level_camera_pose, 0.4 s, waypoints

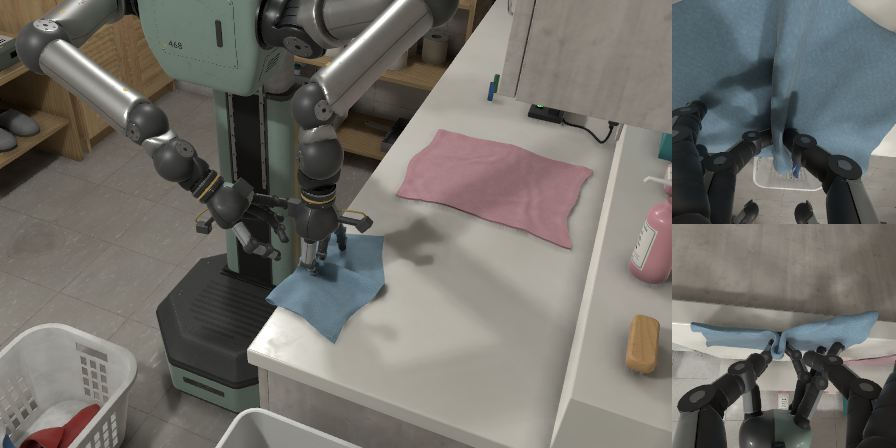R -82 813 968, 76 62 -21, 20 9 98, 36, tips 0 -27 145, 23 103 129, 0 26 146, -23 103 129. L -10 837 939, -1 100 -2, -36 -2 -93, 0, tips 0 6 145, 23 -78 145, 0 -11 146, -23 -84 143. Camera 1759, 2 62 79, 100 -3 0
R479703492576562479520509598036t500500500i500500500m500500500r500500500 L497709485499600498464498407000t500500500i500500500m500500500r500500500

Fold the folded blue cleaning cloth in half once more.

R488708489577559477528500596035r500499501 Lt500477487m500533481r500496497
